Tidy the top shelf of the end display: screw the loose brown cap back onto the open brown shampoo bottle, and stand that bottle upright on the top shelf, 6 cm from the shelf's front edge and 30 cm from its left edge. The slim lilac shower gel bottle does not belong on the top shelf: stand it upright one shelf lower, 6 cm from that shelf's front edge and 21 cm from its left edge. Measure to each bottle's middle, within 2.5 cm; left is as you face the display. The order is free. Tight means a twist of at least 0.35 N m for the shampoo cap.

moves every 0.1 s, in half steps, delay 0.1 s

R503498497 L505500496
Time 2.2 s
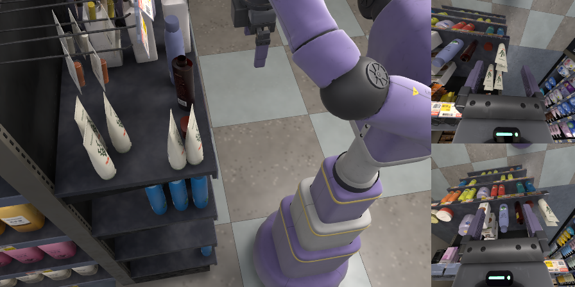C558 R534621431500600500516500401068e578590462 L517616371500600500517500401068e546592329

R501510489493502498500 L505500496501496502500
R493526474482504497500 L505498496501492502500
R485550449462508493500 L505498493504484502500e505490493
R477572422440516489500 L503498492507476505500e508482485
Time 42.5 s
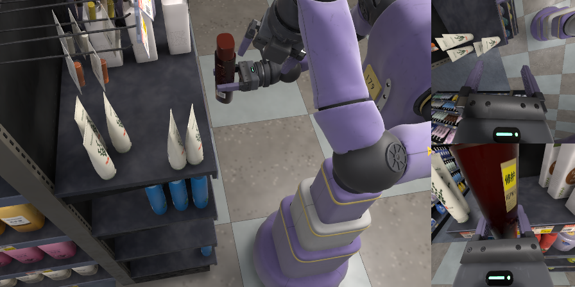C558 R501678407402500483483500598045e594668446 L520615363477594524593529476068e549600307

hold
hold
hold
R511500488500494500500 L504504502503486495500e501494502
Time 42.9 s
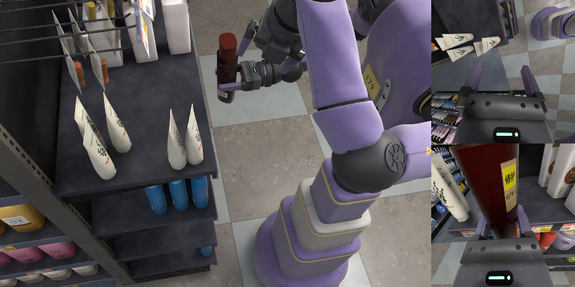C558 R502678408401500483483500599045e595667446 L520615363477594524593529476068e549600307

R523504475500484500500 L505512506505468488500e504488502
R538506459501470502500 L508520512507446481500e501492507
R549506444501458502500 L510526518509426477500e494496518
R551508437500454500500 L513530521510418475500e493500517
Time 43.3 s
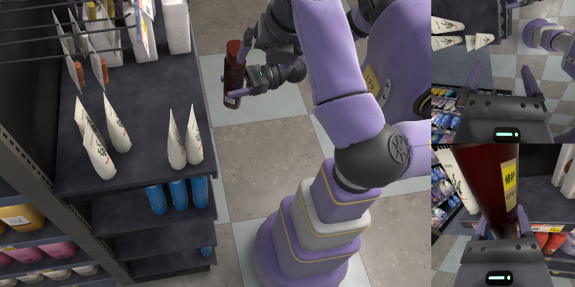C558 R509679399407500463463500593045e597665449 L521619366481596521598516516068e549598309

R551508434500450500500 L513532518510416475500
R556508433500448500500 L513532518509416477500
R558510433500448500500 L514532517506416476500
R560508435500448500500 L517532517503416479500
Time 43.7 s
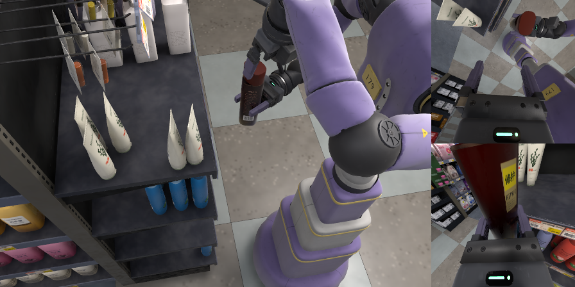C558 R518682387424500435435500576045e589659455 L523626370487598517575499566068e548598311

R558506442500452500500 L520530514503414482500
R545504458500464500500 L519528515503414482500
R530502471502476499500 L516528515501414483500
R515500484 L516530515500414484500
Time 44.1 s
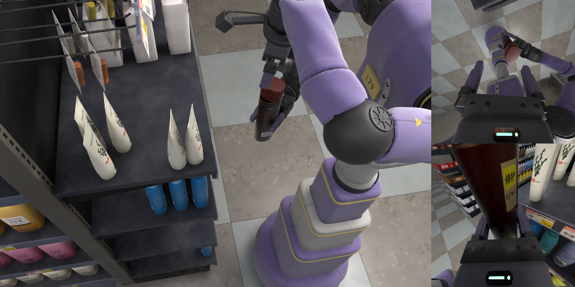C558 R529683375448500415415501552045e578655458 L526634374493599511510490599068e546597317

R506498495500496500500 L517530514498414486500
L518530511497414487500
L519530510496414490500
L519530510495414491500
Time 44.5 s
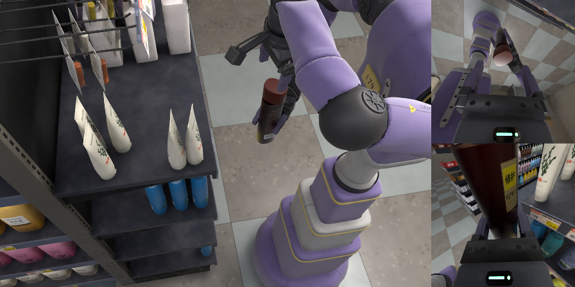C558 R530683375449500414414501551045e577655458 L529640377497600505454494589068e546597320

L519526507493420492500
L515520505496440495500
L511512504497462497500
L508506501499482498500
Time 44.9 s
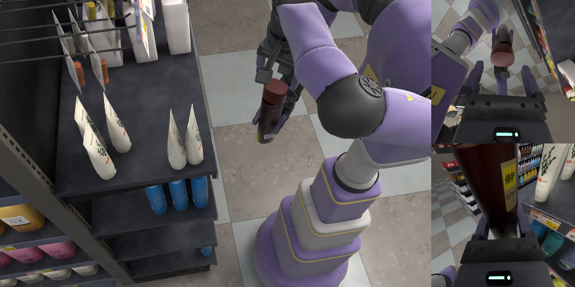C558 R530683375449500414414501551045e577655458 L532645379500600501416500554068e546596324

hold
hold
L503498497500500500500
L503500497
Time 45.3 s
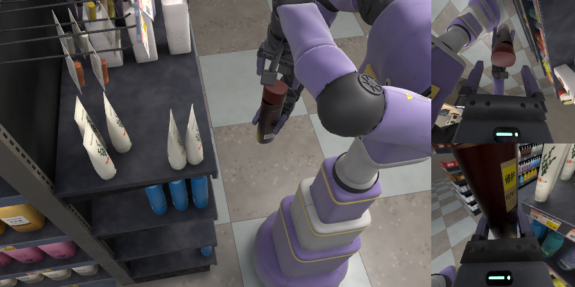C558 R529683375449500414414501551045e577655458 L532646380500600500413500549068e546596325

L503508497
L503518497
L503534497
L502546499
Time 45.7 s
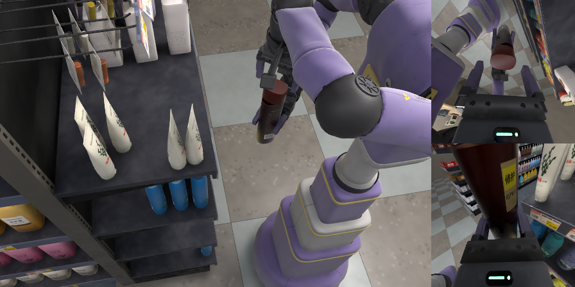C558 R530683375449500414414501551045e577655458 L532650380501600500413500549068e545598325

L502548499
L502544499
L503532497
L503520495501502502460
